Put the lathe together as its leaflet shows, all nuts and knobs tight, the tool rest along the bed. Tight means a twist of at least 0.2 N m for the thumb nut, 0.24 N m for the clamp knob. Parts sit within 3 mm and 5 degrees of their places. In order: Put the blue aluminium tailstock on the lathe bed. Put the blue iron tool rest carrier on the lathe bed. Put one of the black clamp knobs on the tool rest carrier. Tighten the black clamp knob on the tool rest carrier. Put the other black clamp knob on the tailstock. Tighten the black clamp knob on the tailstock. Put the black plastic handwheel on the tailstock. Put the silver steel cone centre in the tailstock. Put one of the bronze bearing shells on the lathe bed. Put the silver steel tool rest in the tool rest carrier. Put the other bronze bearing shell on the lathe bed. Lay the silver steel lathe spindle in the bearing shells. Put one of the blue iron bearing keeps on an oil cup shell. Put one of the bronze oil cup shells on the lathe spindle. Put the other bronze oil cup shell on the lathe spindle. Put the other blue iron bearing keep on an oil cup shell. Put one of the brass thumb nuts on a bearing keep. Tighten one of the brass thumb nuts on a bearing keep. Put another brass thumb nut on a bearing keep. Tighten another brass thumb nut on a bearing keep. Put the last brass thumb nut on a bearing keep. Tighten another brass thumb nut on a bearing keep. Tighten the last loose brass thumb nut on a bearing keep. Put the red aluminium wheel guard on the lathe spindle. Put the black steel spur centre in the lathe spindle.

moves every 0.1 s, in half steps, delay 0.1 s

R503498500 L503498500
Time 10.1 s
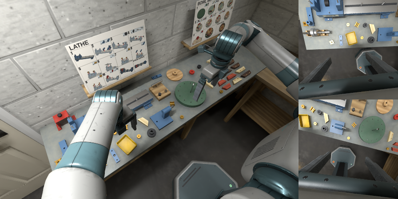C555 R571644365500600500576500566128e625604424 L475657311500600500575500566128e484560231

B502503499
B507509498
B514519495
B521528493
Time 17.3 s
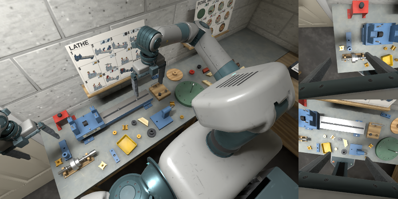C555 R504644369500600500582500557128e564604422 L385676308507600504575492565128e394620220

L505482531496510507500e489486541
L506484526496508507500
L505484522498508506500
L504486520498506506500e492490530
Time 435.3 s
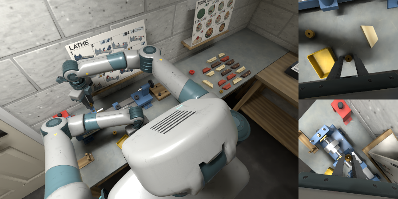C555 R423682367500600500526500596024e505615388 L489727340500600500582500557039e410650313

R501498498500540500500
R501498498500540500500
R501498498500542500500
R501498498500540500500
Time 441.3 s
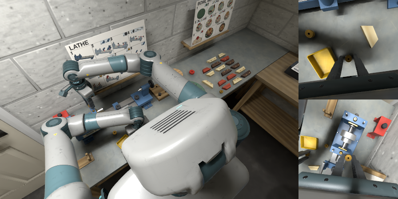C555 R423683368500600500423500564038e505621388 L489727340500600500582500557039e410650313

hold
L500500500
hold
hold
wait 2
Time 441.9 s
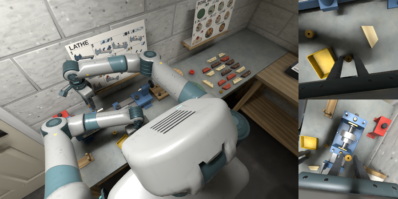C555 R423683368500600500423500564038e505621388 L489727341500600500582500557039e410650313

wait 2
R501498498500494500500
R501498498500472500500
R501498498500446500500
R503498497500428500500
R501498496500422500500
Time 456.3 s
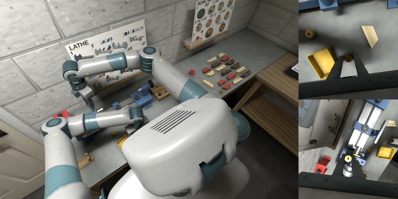C555 R422683368500600500577500436023e505616388 L489727341500600500582500557039e410650313

hold
R501498498500500500500
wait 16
R501498498500508500500
R501498498500536500500
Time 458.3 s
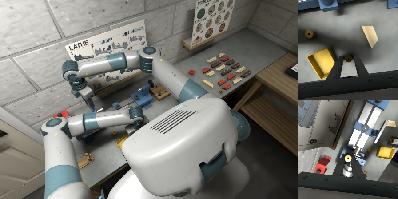C555 R422683368500600500577500436023e505616388 L489727341500600500582500557039e410650313

R501498498500568500500
R503498497500592500500
R501498496500602500500
R501498496500604500500
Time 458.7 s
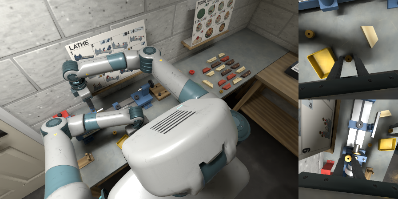C555 R422683368500600500555500416023e505616388 L489727341500600500582500557039e410650313

R501498496500604500500
R500498497500604500500
R500498497500606500500
R500498497500606500500
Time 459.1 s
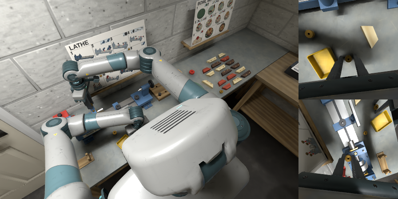C555 R422683368501600500498500400023e505617388 L489727341500600500582500557039e410650313

R501498498502606501500
R501498498502604501500
R501498498502604501500
R501498498500604500500
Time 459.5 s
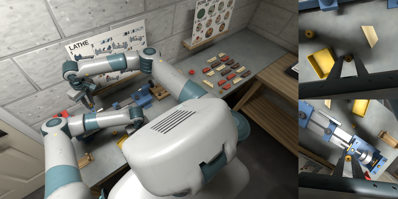C555 R422683367500600500442500419023e505617388 L489727341500600500582500557039e410650313

R501498498500604500500
R501498498500606500500
R501498498502606501500
R501498498500606500500
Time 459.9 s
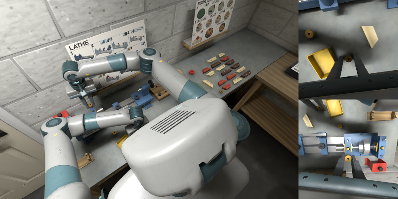C555 R422683367500600500406500465023e505618388 L489727341500600500582500557039e410650313

R501498498500604500500
R501498498500604500500
R501498498500604500500
R501498498500598500500
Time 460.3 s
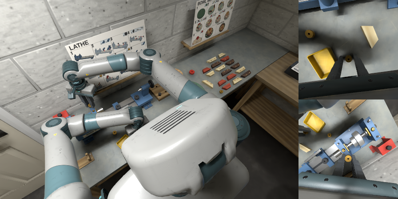C555 R422683367500600500403500524023e505619388 L489727341500600500582500557039e410650313

R501498498500568500500
R501498498500536500500
hold
hold
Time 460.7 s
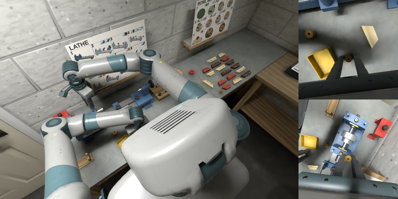C555 R422683367500600500422500563023e505619388 L489727341500600500582500557039e410650313

hold
R501498498500500500515
hold
hold
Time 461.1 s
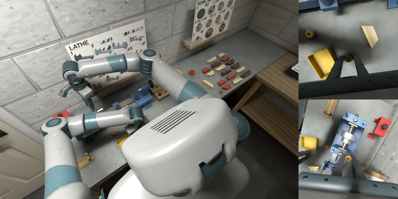C555 R422683367500600500423500564037e505620388 L489727341500600500582500557039e410650313

hold
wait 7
R503498497500494500500
R503498497500472500500
R501498498500446500500
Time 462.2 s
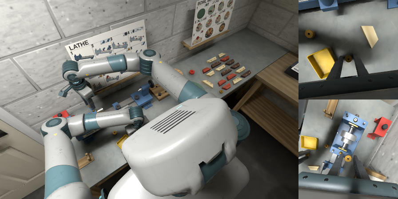C555 R422683367500600499422500563038e505619387 L489727341500600500582500557039e410650313

R503498500500428500500
R503498500500422500500
R503498500500420500500
R501498498502420501500
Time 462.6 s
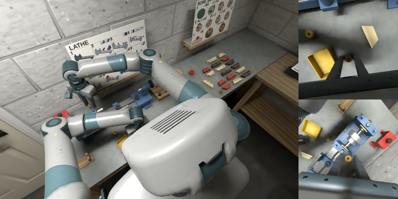C555 R422683368500600499404501528038e505619388 L489727341500600500582500557039e410650313

R501498498502418501500
R501498498500418500500
R501498498500418500500
R501498498500420500500
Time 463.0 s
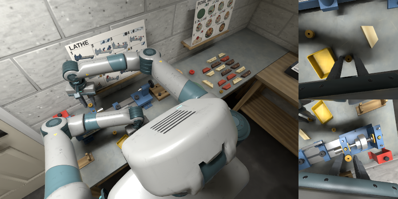C555 R422683368500600500402500482038e505618388 L489727341500600500582500557039e410650313

R503498497500420500500
R503498497500420500500
R503498497500418500500
R501498498500418500500
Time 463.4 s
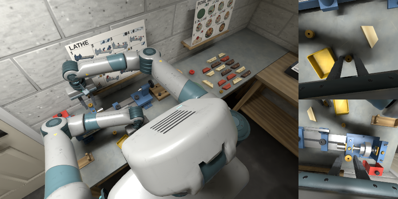C555 R422683368501600500420500440038e505617388 L489727341500600500582500557039e410650313

R501498498500418500500
R500498497500420500500
R500498497500420500500
R500498497500420500500
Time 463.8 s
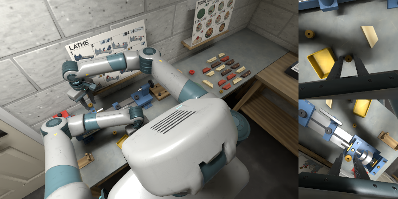C555 R422683368501600500455500411038e505617388 L489727341500600500582500557039e410650313

R501498498500418500500
R503498497500418500500
R503498497500418500500
R503498500500420500500
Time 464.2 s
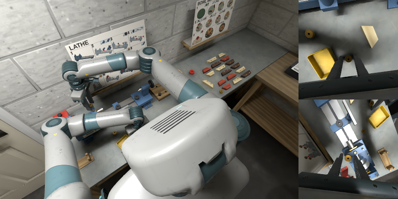C555 R422683367501600500500500400038e505616388 L489727341500600500582500557039e410650313

R502498501500420500500
R502498501500420500500
R501498498500418500500
R501498498500418500500
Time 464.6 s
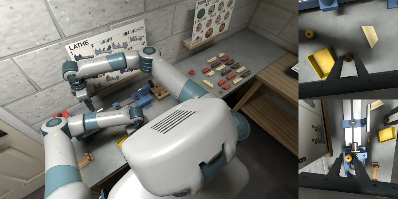C555 R422683368500600501545500411038e505616388 L489727341500600500582500557039e410650313

R501498498500424500500
R501498498500448500500
R503498497500472500500
hold
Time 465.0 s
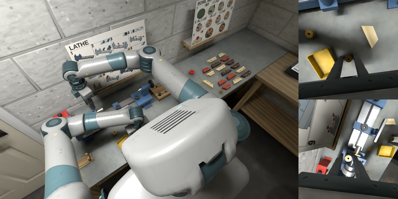C555 R422683368500600501575500434038e505615388 L489727341500600500582500557039e410650313

hold
R501498498
hold
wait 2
R500498497500500500495
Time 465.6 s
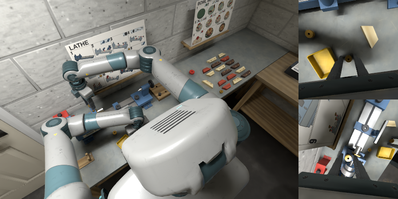C555 R422683368500600501577500436038e505615388 L489727341500600500582500557039e410650313

hold
hold
R501498498500500500495
hold
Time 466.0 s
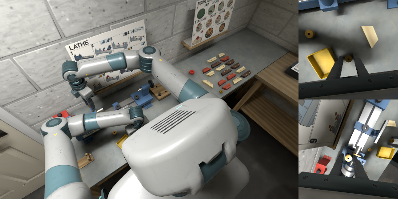C555 R422683367500600500577500436028e505615388 L489727341500600500582500557039e410650313

R501498498502500501495
hold
R501498498502500501495
hold
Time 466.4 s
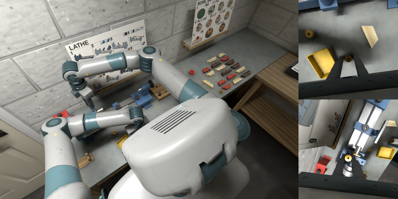C555 R422683367500600501577501436023e505615388 L489727341500600500582500557039e410650313

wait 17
R501498498500508500500
R501498498500536500500
R501498498500568500500
R501498498500592500500
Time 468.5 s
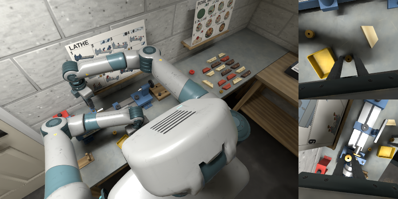C555 R422683367500600501573500432023e505615388 L489727341500600500582500557039e410650313

R501498498500602500500
R501498498500604500500
R501498498500604500500
R501498498500604500500
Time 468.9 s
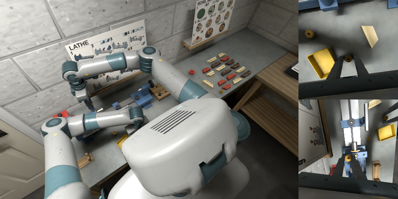C555 R422683367500600501528500404023e505616388 L489727341500600500582500557039e410650313

R503498497500606500500
R503498497500606500500
R503498497500606500500
R503498497500604500500
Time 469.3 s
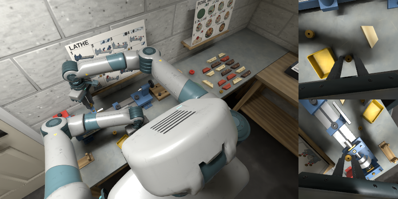C555 R422683368501600500469500405023e505616388 L489727341500600500582500557039e410650313

R503498497500604500500
R503498497502604501500
R501498498502604501500
R501498498500604500500
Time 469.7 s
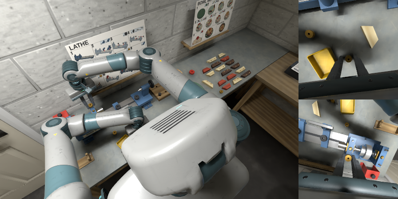C555 R422683368501600500421500439023e505617388 L489727341500600500582500557039e410650313

R501498498500606500500
R501498498500606500500
R501498498500606500500
R501498498500604500500
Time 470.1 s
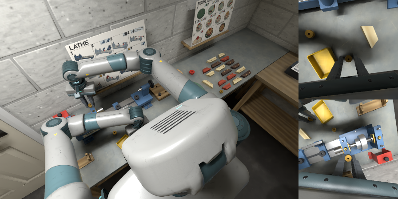C555 R422683368500600500400500494023e505618388 L489727341500600500582500557039e410650313

R501498498500604500500
R501498498500596500500
R501498498500568500500
hold
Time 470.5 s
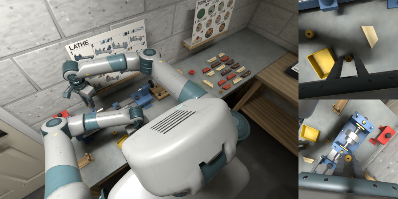C555 R422683368500600500414500551023e505619388 L489727341500600500582500557039e410650313

R501498498500514500500
hold
hold
R501498498500500500515
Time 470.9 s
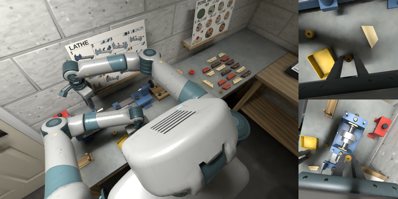C555 R422683368500600500423500564023e505619388 L489727341500600500582500557039e410650313

hold
hold
hold
hold
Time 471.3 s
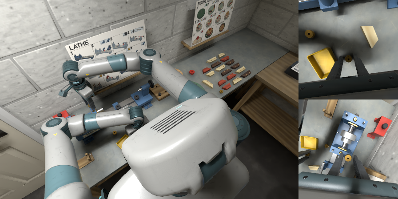C555 R422683368500600500423500564038e505619388 L489727341500600500582500557039e410650313

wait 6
R501498498500494500500
R503498497500472500500
R503498497500446500500
R503498497500428500500
R501498498500422500500
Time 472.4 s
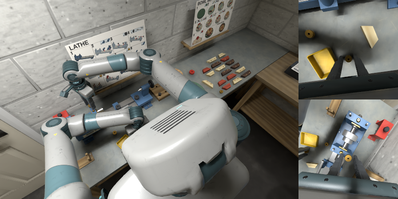C555 R422683368500600500416500554038e505619388 L489727341500600500582500557039e410650313

R501498498500420500500
R501498498500420500500
R501498498500418500500
R500498497500418500500
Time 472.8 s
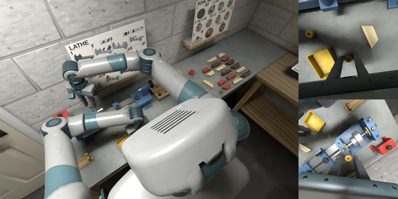C555 R422683368501600500401501512038e505618388 L489727341500600500582500557039e410650313

R501498496502418501500
R503498497502420501500
R503498497500420500500
R503498500500420500500
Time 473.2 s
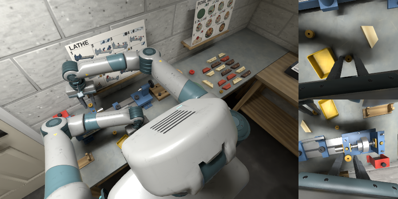C555 R422683367500600500406500465038e505617388 L489727341500600500582500557039e410650313

R501498498500418500500
R501498498500418500500
R501498498500418500500
R501498498500420500500
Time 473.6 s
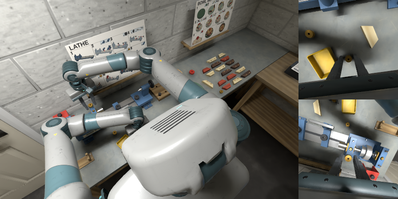C555 R422683368500600500432501427038e505617388 L489727341500600500582500557039e410650313

R501498498500420500500
R501498498500420500500
R501498498500418500500
R501498498500418500500
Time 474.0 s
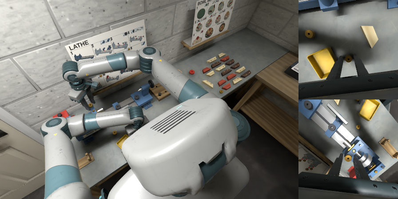C555 R422683368500600500471501404038e505616388 L489727341500600500582500557039e410650313

R501498498500418500500
R501498498500420500500
R501498498500420500500
R501498498500420500500
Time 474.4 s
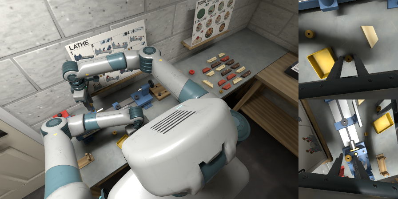C555 R422683368500600501518501402038e505616388 L489727341500600500582500557039e410650313

R501498498500418500500
R501498498500418500500
R501498498500424500500
R503498497500448500500
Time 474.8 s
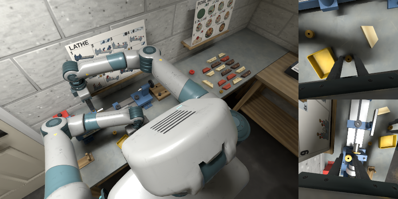C555 R422683368500600501560500420038e505615388 L489727341500600500582500557039e410650313

R503498497500472500500
hold
hold
hold
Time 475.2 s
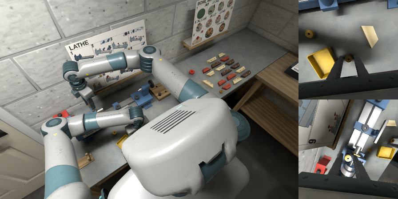C555 R422683367500600501577500436038e505615388 L489727341500600500582500557039e410650313

hold
R500498497
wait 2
R501498498
hold
R501498498500500500495
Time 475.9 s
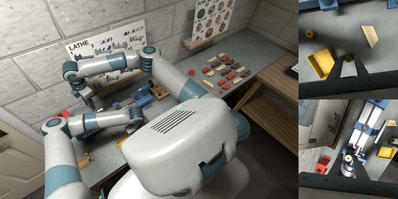C555 R422683367500600500577500436038e505615388 L489727341500600500582500557039e410650313

hold
hold
R503498497500500500495
hold
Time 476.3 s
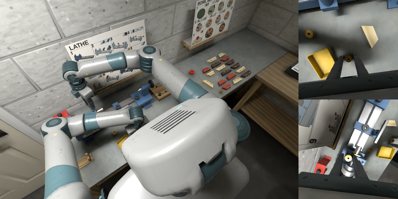C555 R422683367500600500577500436028e505615388 L489727341500600500582500557039e410650313

R501498498500500500495
R501498498
R501498498500500500495
hold
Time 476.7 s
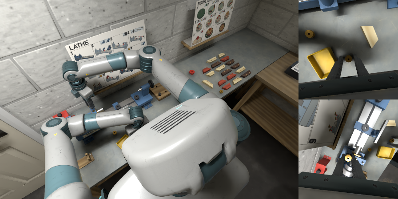C555 R422683367500600500577500436023e505615388 L489727341500600500582500557039e410650313

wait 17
R501498498502508501500
R501498498502536501500
R501498498502568501500
R501498498500592500500
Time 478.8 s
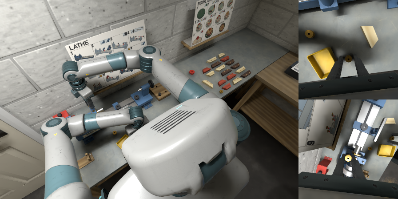C555 R422683367500600500570500429023e505615388 L489727341500600500582500557039e410650313

R501498498500602500500
R501498498500604500500
R501498498500604500500
R501498498500604500500
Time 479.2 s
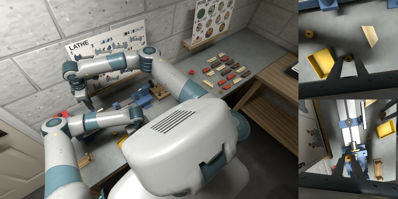C555 R422683367500600500520500402023e505616388 L489727341500600500582500557039e410650313

R501498498500604500500
R501498498500606500500
R501498498500606500500
R501498498500606500500
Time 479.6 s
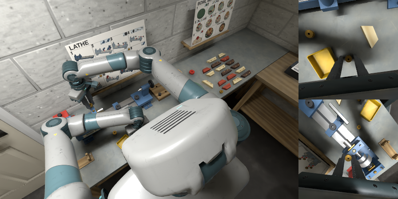C555 R422683368500600500462500408023e505616388 L489727341500600500582500557039e410650313

R501498498500604500500
R501498498500604500500
R501498498500604500500
R501498498500604500500
